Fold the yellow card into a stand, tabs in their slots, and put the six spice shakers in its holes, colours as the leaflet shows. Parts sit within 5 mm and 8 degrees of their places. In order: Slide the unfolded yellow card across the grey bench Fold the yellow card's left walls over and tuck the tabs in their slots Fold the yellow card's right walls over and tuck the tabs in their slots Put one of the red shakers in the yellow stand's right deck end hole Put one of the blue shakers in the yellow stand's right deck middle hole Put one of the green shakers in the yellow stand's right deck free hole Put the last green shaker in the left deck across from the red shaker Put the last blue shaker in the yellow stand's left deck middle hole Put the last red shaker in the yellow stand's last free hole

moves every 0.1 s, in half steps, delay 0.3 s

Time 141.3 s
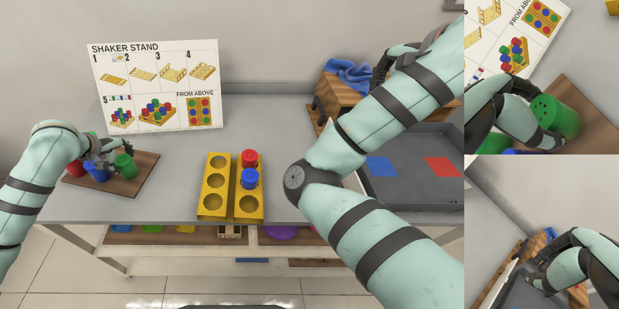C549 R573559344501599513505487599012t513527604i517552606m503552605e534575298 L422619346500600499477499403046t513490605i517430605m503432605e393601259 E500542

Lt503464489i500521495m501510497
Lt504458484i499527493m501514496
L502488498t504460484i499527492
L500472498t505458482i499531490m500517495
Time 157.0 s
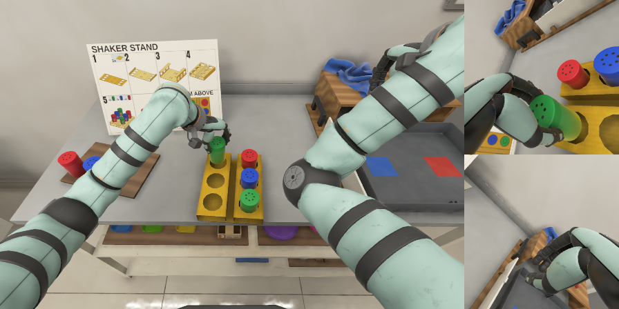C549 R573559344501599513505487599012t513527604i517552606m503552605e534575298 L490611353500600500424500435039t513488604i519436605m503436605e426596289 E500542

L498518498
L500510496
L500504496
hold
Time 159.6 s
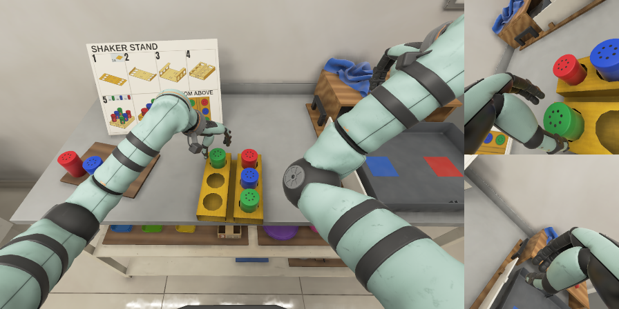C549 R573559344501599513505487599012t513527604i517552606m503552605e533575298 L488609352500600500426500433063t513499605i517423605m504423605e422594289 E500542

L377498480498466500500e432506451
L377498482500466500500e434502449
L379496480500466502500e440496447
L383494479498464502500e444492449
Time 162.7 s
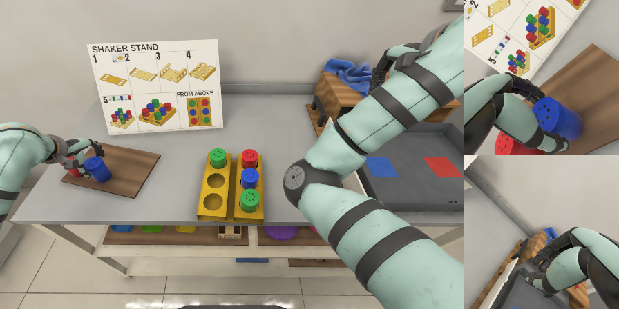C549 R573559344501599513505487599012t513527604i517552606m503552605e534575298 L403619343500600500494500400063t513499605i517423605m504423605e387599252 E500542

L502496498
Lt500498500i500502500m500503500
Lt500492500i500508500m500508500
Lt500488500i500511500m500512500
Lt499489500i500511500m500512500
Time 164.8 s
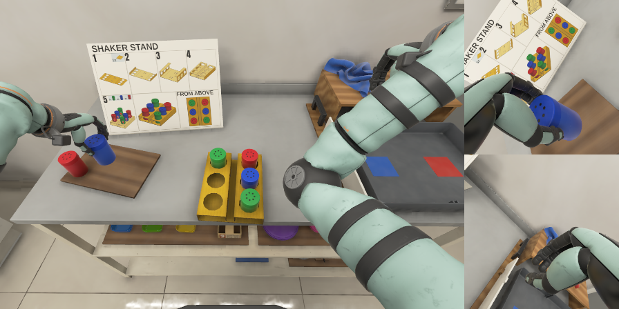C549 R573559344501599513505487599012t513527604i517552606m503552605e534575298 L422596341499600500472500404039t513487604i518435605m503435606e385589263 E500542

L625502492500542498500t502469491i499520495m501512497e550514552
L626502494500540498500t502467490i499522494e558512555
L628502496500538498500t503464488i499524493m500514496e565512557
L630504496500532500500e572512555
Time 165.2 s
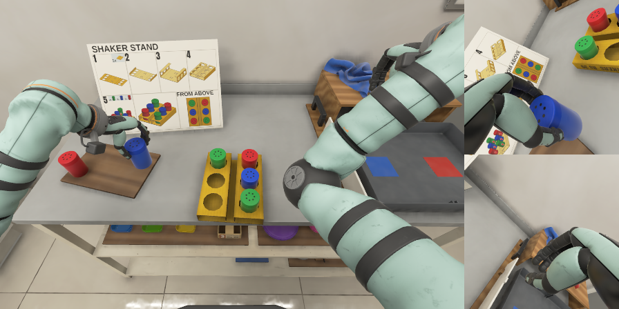C549 R573559344501599513505487599012t513527604i517552606m503552605e534575298 L448597339500600500444500417039t513488604i518435605m504436605e393591273 E500542

L626510494500524500500e574512549
L604508493500514498500t503465489e566512535
L582506492502508498500t503467490i498522494m501513496
L556506493t503468491i498521495
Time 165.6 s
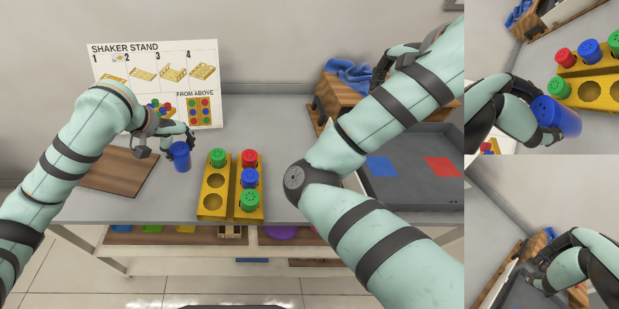C549 R573559344501599513505487599012t513527604i517552606m503552605e534575298 L475598337499600499426499433039t513487604i519436605m503436605e408592284 E500542

L534502494t502469492i498520495m501512497
L516500495500500498500t502470492m501511497
L506498496t502471492i499519495
hold
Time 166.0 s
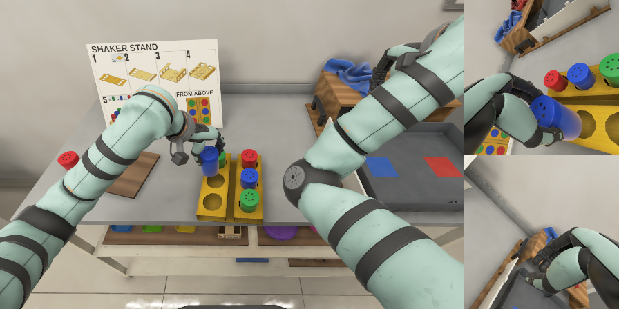C549 R573559344501599513505487599012t513527604i517552606m503552605e533575298 L488600335499600500424499435039t513487604i518435605m503436605e417594287 E500542

hold
Lt502469491i499520495m501512497
hold
L500498498
L498498498
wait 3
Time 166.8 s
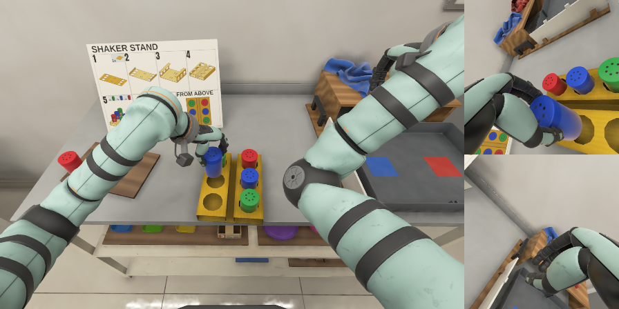C549 R573559344501599513505487599012t513527604i517552606m503552605e534575298 L488601335500600500424500435039t513487604i517435605m503436605e417594287 E500542

L500514498
L502530498
L502542498
L502548498
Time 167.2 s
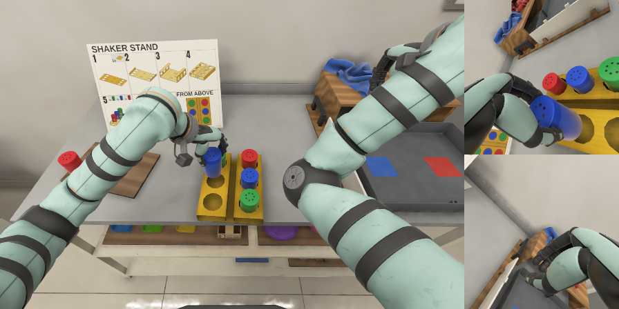C549 R573559344501599513505487599012t513527604i517552606m503552605e534575298 L488602335500600500424500435039t513487604i517435605m503436605e417595287 E500542

L502548498e511532476
L500544498e511528476
L500538500
L500532500
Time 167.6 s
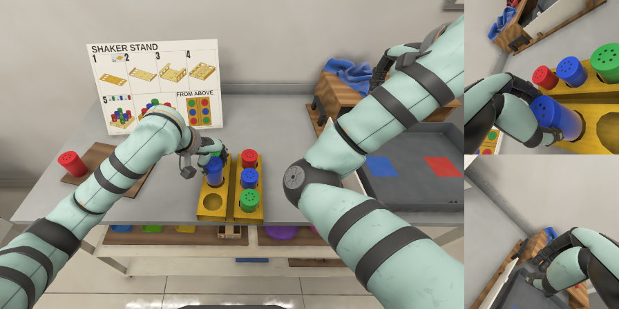C549 R573559344501599513505487599012t513527604i517552606m503552605e534575298 L489612335500600500424500435039t513487604i517435605m503436605e418601282 E500542

L502522498
L502514498
hold
hold
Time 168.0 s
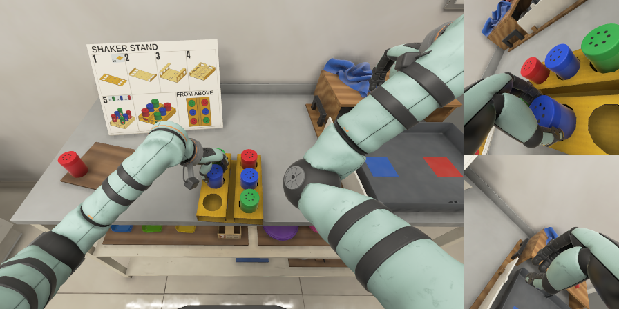C549 R573559344501599513505487599012t513527604i517552606m503552605e534575298 L489620336500600500424500435039t513487604i517435605m503436605e419605278 E500542

L500502500t501470491i500520495
hold
Lt500477495i500515497m501509498
Lt500492499i499505499m500503499
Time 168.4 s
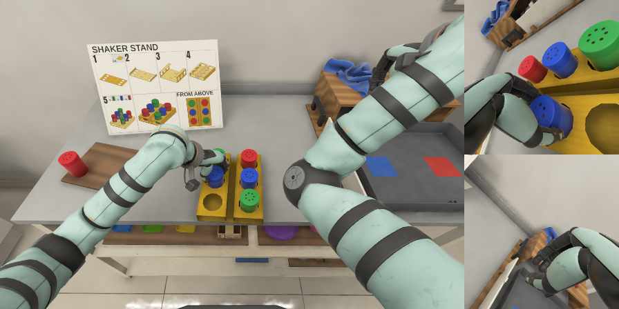C549 R573559344501599513505487599012t513527604i517552606m503552605e534575299 L489621336500600500424500435039t513488604i517436605m503436605e419605278 E500542

Lt501500500i499499500m500499500
Lt500501500i499498500m500498500
Lt500501500i500498500m500498500
Lt500501500i500498500m500498500
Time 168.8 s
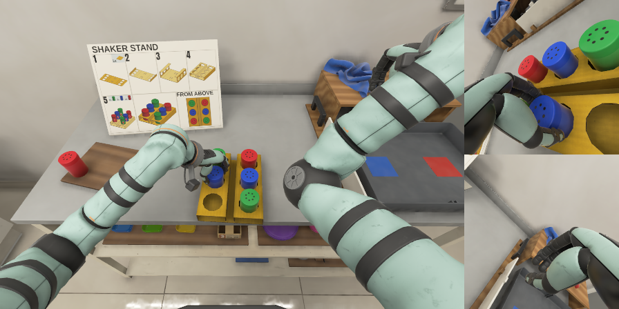C549 R573559344501599513505487599012t513527604i517552606m503552605e534575299 L489621336500600500424500435042t513490604i517435605m503436605e419605278 E500542

Lt500505500i500494500m500495500
Lt500509500i500489500m500490500
Lm500490500
Lt499504500i500495500
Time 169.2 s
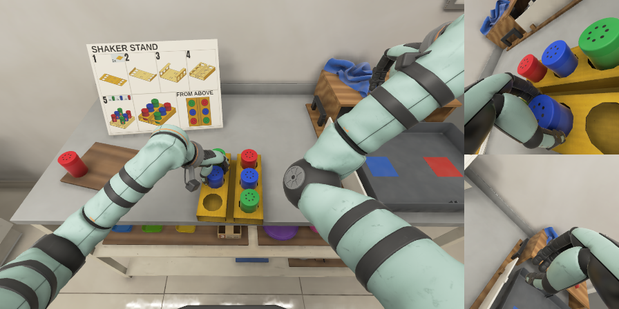C549 R573559344501599513505487599012t513527604i517552606m503552605e534575298 L489622336500600500424500435047t513492604i517431605m503432605e419605278 E500542

hold
hold
L500494498
L500480498
L500464498
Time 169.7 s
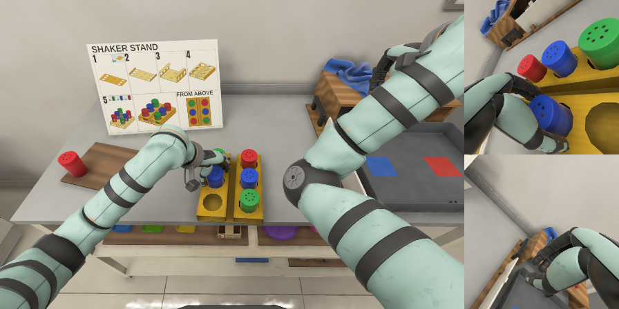C549 R573559344501599513505487599012t513527604i517552606m503552605e534575298 L489621336500600500424500435064t513499604i517423605m503423605e419605278 E500542

L498446498500498500500
L488434499500496500500
L448444504500486500500e468476507
L406462506500474500500e447486484
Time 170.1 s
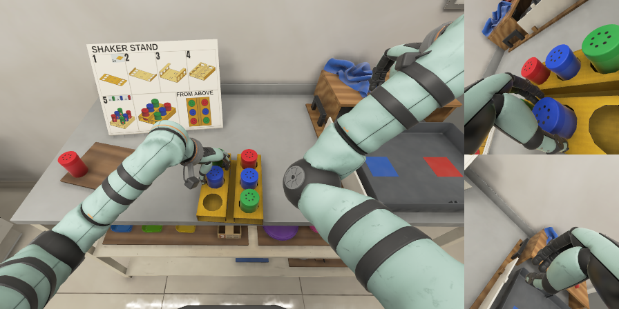C549 R573559344501599513505487599012t513527604i517552606m503552605e534575298 L489616336500600500424500435064t512499604i517423605m503423605e418602281 E500542

L384480507500468500500e435490467
L375492508498466500500e434492457
L374496506498466500500e440492453
L376498504500466502500e444492451
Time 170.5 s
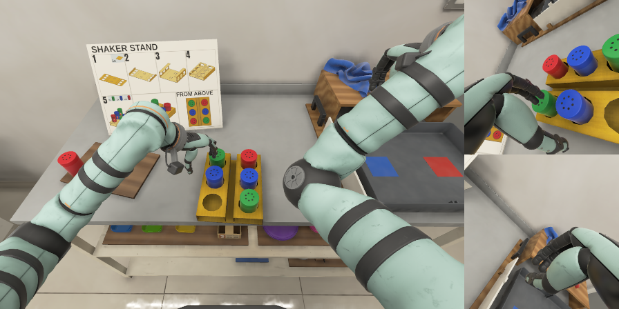C549 R573559344501599513505487599012t513527604i517552606m503552605e533575298 L474606337500600500434500425064t512499604i517423605m503423605e407598278 E500542

L376498506500466502500e450490454
L373496508500466502500e456488456
L373498508500466502500e462488458
L373500508500466502500e468488462
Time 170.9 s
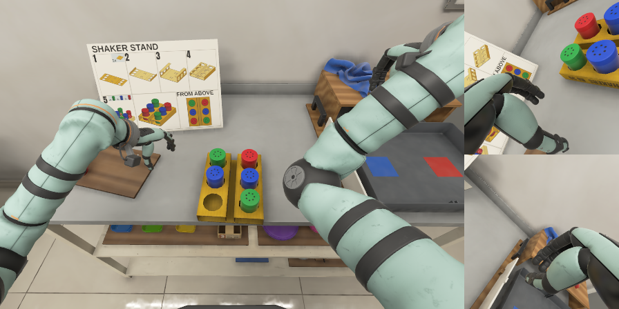C549 R573559344501599513505487599012t513527604i517552606m503552605e534575298 L447606340501600500455500411064t512499604i517423605m503423605e394596268 E500542

L373498508500466502500e473486469
L375492508500466502500e477484477
L377494510500466502500e483486487
L381502513500468502500e488490493
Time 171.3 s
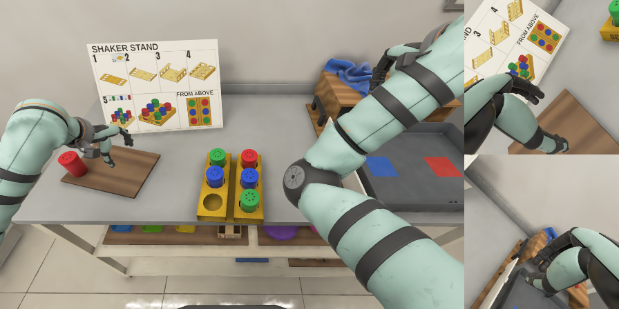C549 R573559344501599513505487599012t513527604i517552606m503552605e534575298 L419606344501600500479500402064t512499604i517423605m503423605e386593260 E500542

L399512509500476502500
L420520504500486502500
L446518502502494502500
L468512501
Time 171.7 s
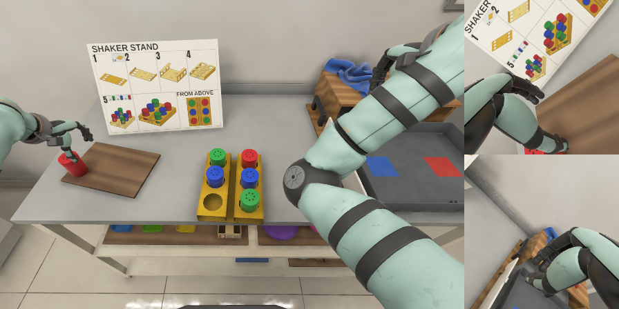C549 R573558344501599513505487599012t513527604i517552606m503552605e534575298 L393606348501600499503499400064t512499604i517423605m503423605e383590258 E500542

L486506499
hold
hold
hold
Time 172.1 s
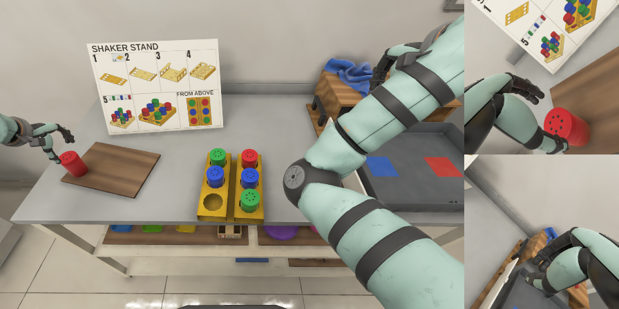C549 R573558344501599513505487599012t513527604i517552606m503552605e534575298 L382610349501600500507500400064t512499604i517423605m503423605e383590257 E500542

hold
hold
L504496498
hold
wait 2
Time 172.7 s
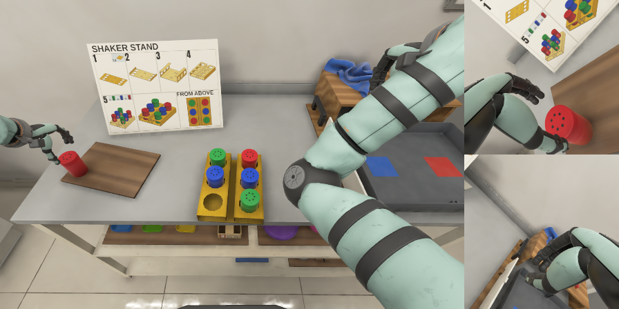C549 R573558344501599513505487599012t513527604i517552606m503552605e534575298 L382610349501600500507500400064t512499604i517423605m503423605e383591257 E500542

L502506494
L503518488
L502526490
L502528496
L502526498
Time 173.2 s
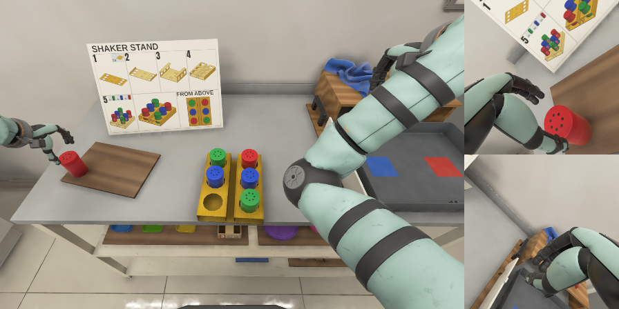C549 R573559344501599513505487599012t513527604i517552606m503552605e534575298 L382612348501600500507500400064t512499604i517423605m503423605e383592255 E500542

L502518498
L504506498
hold
L502496498
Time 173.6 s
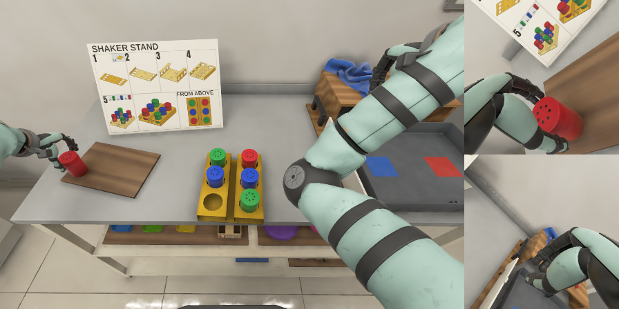C549 R573558344501599513505487599012t513527604i517552606m503552605e534575298 L382618348501600500507500400064t512499604i517423605m503423605e384594254 E500542

hold
Lt500497500i501503500m500503500
Lt500491500i501508500m500508500
Lt500487500i500512500m500512500
Lt500488500i500512500m500512500
